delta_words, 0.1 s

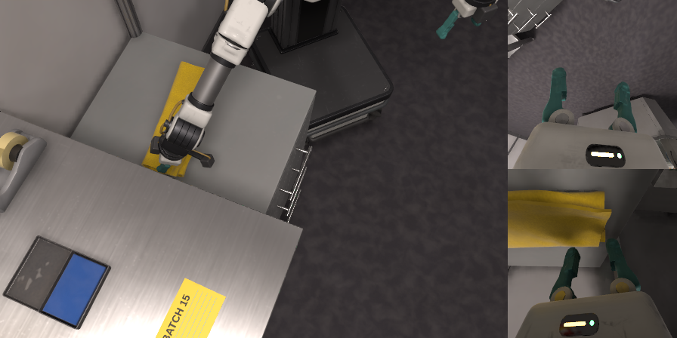R -225 1028 448, -40 91 11, -4 10 -99, 40. L 435 822 665, 0 100 0, 92 0 39, 72. Camera 1207, -1 93 38, 100 1 0

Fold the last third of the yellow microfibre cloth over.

R right 27 up 34 away 7 tipaway 0 L right 0 tipaway 0
